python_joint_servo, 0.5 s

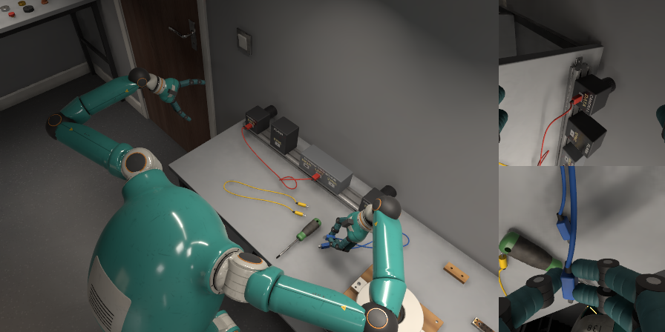R joints 76 94 -38 109 -54 92 -8, 406 -287 95, -23 39 -89, -70 -70 -13, 5, tips 0 -22 146, 12 0 139, -12 -1 139. L joints 135 140 -95 125 -71 53 13, 438 440 192, 72 -25 -65, 69 13 71, 126, tips 0 75 145, 12 -74 147, -12 -74 147. Torso joints 385. Base. Camera -222 -583 1165, 45 49 -75, 73 -68 0
right.servo_j([1.330, 1.643, -0.669, 1.896, -0.945, 1.614, -0.133])
right.gripper.move(0.005)
right.move_thumb(0.000, -0.022, 0.146)
right.move_index(0.012, 0.000, 0.139)
right.move_middle(-0.012, -0.001, 0.139)
left.servo_j([2.349, 2.451, -1.658, 2.182, -1.232, 0.925, 0.222])
left.gripper.move(0.126)
left.move_thumb(0.000, 0.075, 0.145)
left.move_index(0.012, -0.074, 0.147)
left.move_middle(-0.012, -0.074, 0.147)
torso.move(0.385)
base.move(0.000, 0.000, 0.000)

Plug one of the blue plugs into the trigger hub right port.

right.servo_j([1.507, 1.513, -0.745, 1.730, -0.756, 1.707, 0.239])
right.gripper.move(0.000)
right.move_thumb(0.000, -0.001, 0.138)
right.move_index(0.012, -0.015, 0.130)
right.move_middle(-0.012, -0.014, 0.131)
left.servo_j([2.358, 2.453, -1.647, 2.180, -1.228, 0.938, 0.224])
torso.move(0.382)
